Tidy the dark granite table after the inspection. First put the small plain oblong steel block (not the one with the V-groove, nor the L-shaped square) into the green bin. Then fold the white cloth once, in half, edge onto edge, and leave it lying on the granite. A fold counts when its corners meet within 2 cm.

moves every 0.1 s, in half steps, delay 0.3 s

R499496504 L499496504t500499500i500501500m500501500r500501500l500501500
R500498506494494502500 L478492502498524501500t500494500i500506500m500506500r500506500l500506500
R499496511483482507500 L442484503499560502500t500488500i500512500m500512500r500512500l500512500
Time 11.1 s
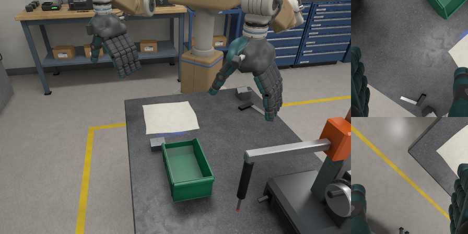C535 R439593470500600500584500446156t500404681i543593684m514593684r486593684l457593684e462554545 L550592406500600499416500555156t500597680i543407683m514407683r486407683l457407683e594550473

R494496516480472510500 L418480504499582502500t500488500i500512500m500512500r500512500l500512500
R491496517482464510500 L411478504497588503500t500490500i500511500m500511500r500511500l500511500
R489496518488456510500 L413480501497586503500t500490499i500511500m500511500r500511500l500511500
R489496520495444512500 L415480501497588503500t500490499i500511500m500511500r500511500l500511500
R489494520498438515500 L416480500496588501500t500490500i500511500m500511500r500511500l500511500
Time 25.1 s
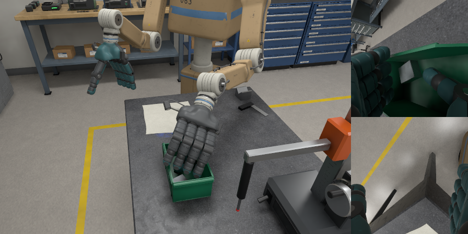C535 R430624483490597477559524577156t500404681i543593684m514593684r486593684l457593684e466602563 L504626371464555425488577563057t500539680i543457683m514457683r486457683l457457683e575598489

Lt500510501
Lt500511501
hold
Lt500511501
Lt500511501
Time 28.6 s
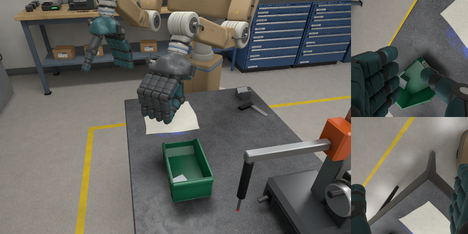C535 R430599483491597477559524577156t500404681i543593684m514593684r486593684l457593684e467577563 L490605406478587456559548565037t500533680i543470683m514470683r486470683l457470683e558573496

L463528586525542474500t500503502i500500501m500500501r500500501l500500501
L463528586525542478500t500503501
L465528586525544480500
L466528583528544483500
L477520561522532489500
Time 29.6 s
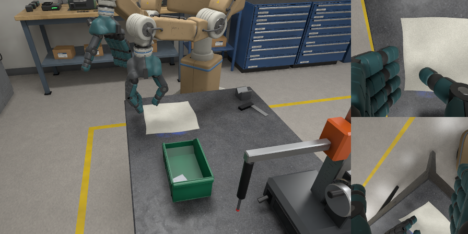C535 R430599483491597477559524577156t500404681i543593684m514593684r486593684l457593684e467577563 L473619444500600500598500518034t500531680i543471684m514471684r486471684l457471684e535564500

L504546499
L504554499
L504540501
L502526501
L503518503
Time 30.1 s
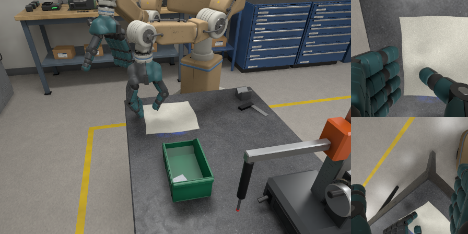C535 R430599483491597477559524577156t500404681i543593684m514593684r486593684l457593684e467577564 L473626444500600500598500518034t500531680i543471684m514471684r486471684l457471684e535564500

L503514503
L503514503
L503510503
hold
hold
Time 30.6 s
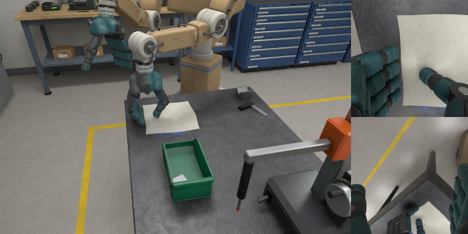C535 R430599483491597477559524577156t500404681i543593684m514593684r486593684l457593684e467577564 L473633444500600500598500518034t500531680i543471684m514471684r486471684l457471684e536564500

L502502501501500502500
L502500501501500504500t500501501
hold
hold
hold
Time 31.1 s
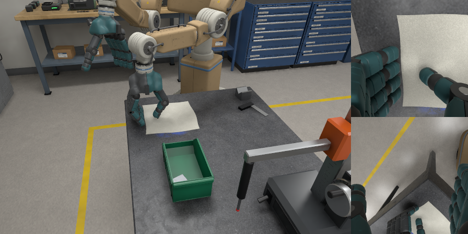C535 R430599483491597477559524577156t500404681i543593684m514593684r486593684l457593684e466577563 L473633444500600500598500518034t500532680i543471684m514471684r486471684l457471684e535563500

Lt500496501i500506500m500506500r500506500l500506500
hold
Lt500495500i500506500m500506500r500506500l500506500
L503502503t500494500i500506500m500506500r500506500l500506500
Lt500494500i500506500m500506500r500506500l500506500
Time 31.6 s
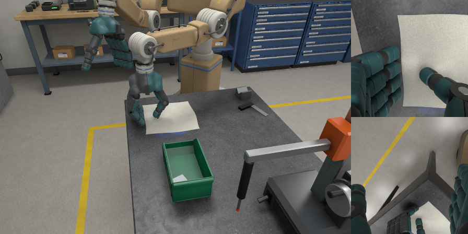C535 R430599483491597477559524577156t500404681i543593684m514593684r486593684l457593684e466577563 L473633444499600500598501518032t500531680i543474684m514474684r486474684l457474684e536564500

Lt500494500i500506500m500506500r500506500l500506500
Lt500495500i500506500m500506500r500506500l500506500
Lt500495500i500506500m500506500r500506500l500506500
Lt500495500i500506500m500506500r500506500l500506500
Lt500495500i500506500m500506500r500506500l500506500
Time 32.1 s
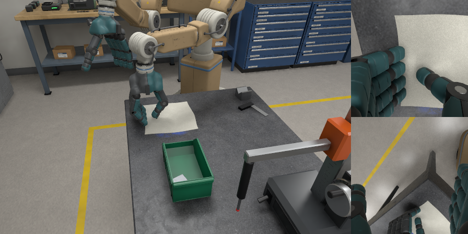C535 R430599483491597477559524577156t500404681i543593684m514593684r486593684l457593684e466577563 L473633443499600500598501518016t500525680i543483684m514483684r486483684l457483684e536564500

Lt500495500i500506500m500506500r500506500l500506500
Lt500495500i500506500m500506500r500506500l500506500
Lt500495500i500506499m500506499r500506499l500506499
Lt500499499i500502499m500502499r500502499l500502499
Lt500489496i500505498m500505498r500505498l500505498
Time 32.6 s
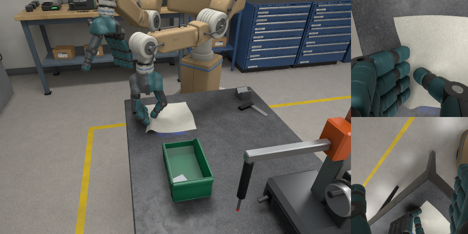C535 R430599483491597477559524577156t500404681i543593684m514593684r486593684l457593684e466577563 L473633443499600500598501518003t500520680i543492684m514492684r486492684l457492684e536564500

Lt500481491i500508496m500508496r500508496l500508496
Lt500475488i500511495m500511495r500511495l500511495
Lt500479490
Lt500483492
Li500507497m500507497r500507497l500507497
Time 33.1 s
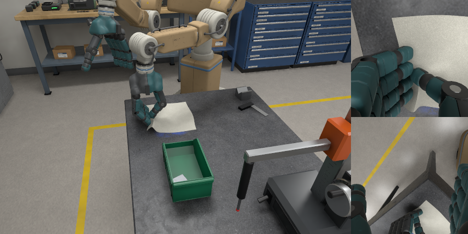C535 R430599483491597477559524577156t500404681i543593684m514593684r486593684l457593684e466577563 L473633443499600500598501518000t500513678i543497682m514497682r486497682l457497682e536564500

hold
hold
Lt500487494i500504498m500504498r500504498l500504498
Lt500500498i500492500m500492500r500492500l500492500
Lt500515502i500487500m500480502r500480502l500487500
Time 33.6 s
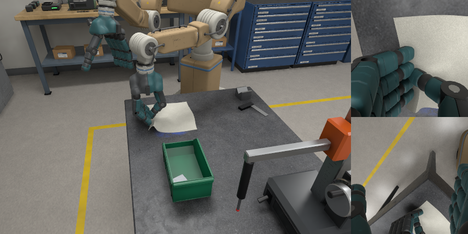C535 R430599483491597477559524577156t500404681i543593684m514593684r486593684l457593684e467577564 L473634444499600500598501518000t500512677i543498682m514498682r486498682l457498682e536564500

Lt500520503i500480501m500475502r500475502l500480501
Li500484501m500477501l500484501
Li500486501m500480501l500486501
Lt500510502m500485500
Lt500509502m500493500r500496500
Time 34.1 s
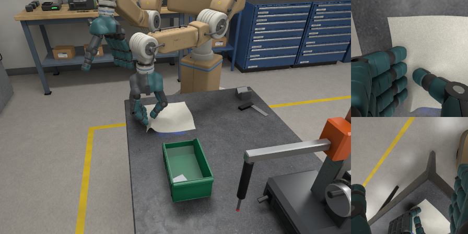C535 R430599483491597477559524577156t500404681i543593684m514593684r486593684l457593684e467577564 L473633444499600500598501518015t500522678i543481683m514481683r486481683l457481683e536564500

Lt500509502m500496500l500499500
Lt500508502m500500501
Li500501500m500501500r500501500
Lt500506501
hold
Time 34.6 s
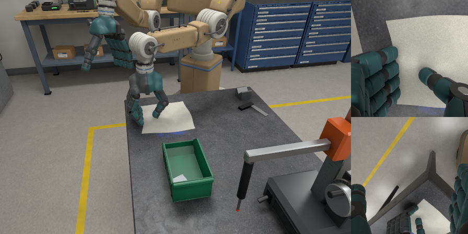C535 R430599483491597477559524577156t500404681i543593684m514593684r486593684l457593684e466577563 L473633444499600500598501518035t500531680i543470683m514470683r486470683l457470683e536564500

hold
L505492503499500498500
L502484501499500496500t500503501
L492480500t500499500
L485482500t500496500
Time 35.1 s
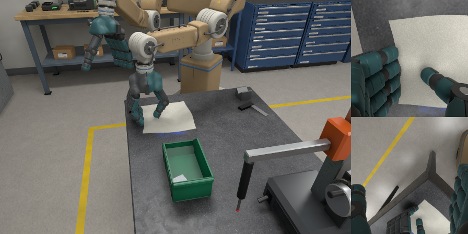C535 R430599483491597477559524577156t500404681i543593684m514593684r486593684l457593684e466577564 L473633444499600500598501518038t500535680i543471683m514471683r486471683l457471683e536564500

hold
hold
L502496501
hold
hold
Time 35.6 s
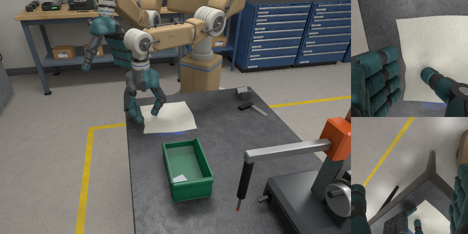C535 R430599483491597477559524577156t500404681i543593684m514593684r486593684l457593684e467577564 L471630443501600500598499518037t500534681i543471683m514471683r486471683l457471683e533561499

hold
hold
L505498503
L507498502
hold
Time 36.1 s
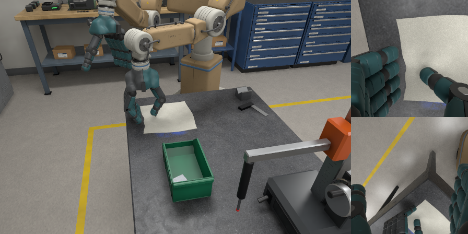C535 R430599483491597477559524577156t500404681i543593684m514593684r486593684l457593684e467577564 L471630443501600500598499518036t500533681i543471683m514471683r486471683l457471683e533561499

hold
hold
L507504504
L512510505
L512514505
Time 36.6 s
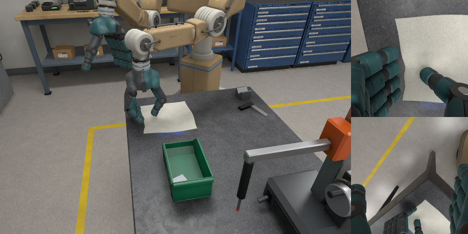C535 R430599483491597477559524577156t500404681i543593684m514593684r486593684l457593684e467577564 L471630443501600500598499518036t500533681i543471683m514471683r486471683l457471683e534562499

L506510505
L503504503
hold
Lt500499499
hold
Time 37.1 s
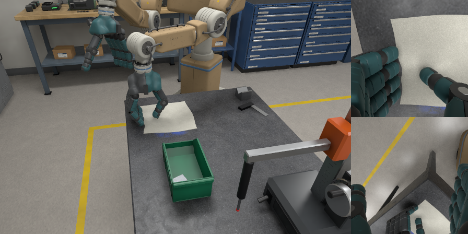C535 R430599483491597477559524577156t500404681i543593684m514593684r486593684l457593684e467577564 L473633443501600500598499518036t500532681i543471683m514471683r486471683l457471683e535563499

L503502503t500496499i500503500m500503500r500503500l500503500
Lt500495500i500505500m500505500r500505500l500505500
hold
Li500505500m500505500r500505500l500505500
Lt500496500i500505500m500505500r500505500l500505500
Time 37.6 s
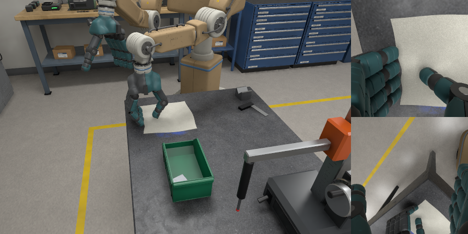C535 R430599483491597477559524577156t500404681i543593684m514593684r486593684l457593684e466577563 L472633443501600500598499518033t500531680i543472683m514472683r486472683l457472683e534562499

Lt500496500i500505500m500505500r500505500l500505500
Lt500496500i500505500m500505500r500505500l500505500
Lt500496500i500505500m500505500r500505500l500505500
Lt500496500i500505500m500505500r500505500l500505500
Li500505500m500505500r500505500l500505500
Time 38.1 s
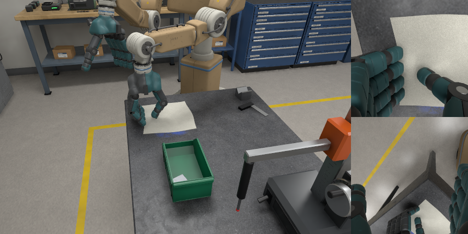C535 R430599483491597477559524577156t500404681i543593684m514593684r486593684l457593684e466577563 L473633443501600500598499518021t500527680i543480683m514480683r486480683l457480683e534562499

Lt500496500i500505500m500505500r500505500l500505500
Li500505500m500505500r500505500l500505500
Lt500496501i500505500m500505500r500505500l500505500
Li500505500m500505500r500505500l500505500
Lt500496500i500505500m500505500r500505500l500505500
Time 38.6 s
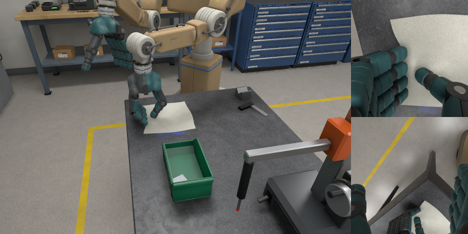C535 R430599483491597477559524577156t500404681i543593684m514593684r486593684l457593684e466577563 L472633443501600500598499518011t500523680i543487683m514487683r486487683l457487683e534562499

Lt500501500i500505500m500505500r500505500l500505500
Li500505500m500505500r500505500l500505500
Lt500494498i500502499m500502499r500502499l500502499
Lt500484494i500505497m500505497r500505497l500505497
Lt500475490i500508496m500508496r500508496l500508496
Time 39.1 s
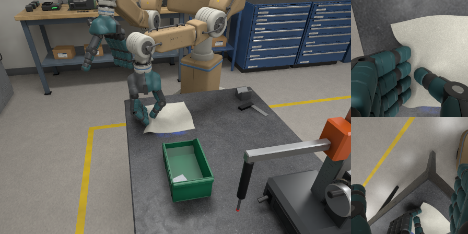C535 R430599483491597477559524577156t500404681i543593684m514593684r486593684l457593684e466577563 L472633443501600500598499518004t500522681i543493684m514493684r486493684l457493684e534562499

Lt500475489i500509496m500509496r500509496l500509496
hold
hold
hold
L506490507499500504500
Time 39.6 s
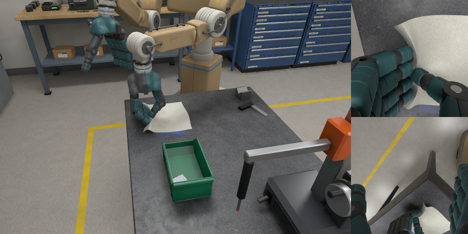C535 R430599483491597477559524577156t500404681i543593684m514593684r486593684l457593684e466577563 L472633443501600499598500518000t500516679i543495682m514495682r486495682l457496682e534562499

L509476508499500511500
L512462507498500515500
L519454507498500520500
L529450506497500526500
L538452507497500530500
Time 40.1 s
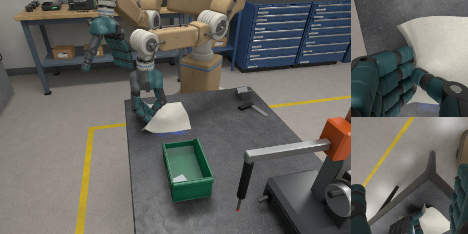C535 R430599483491597477559524577156t500404681i543593684m514593684r486593684l457593684e466577563 L473630444495600499598505518000t500516678i543496682m514496682r486496682l457496682e537565501

L544464508495500533500
L548478508495500533500
L551488510495500533500
L549492510495500533500
L531496507498500520500
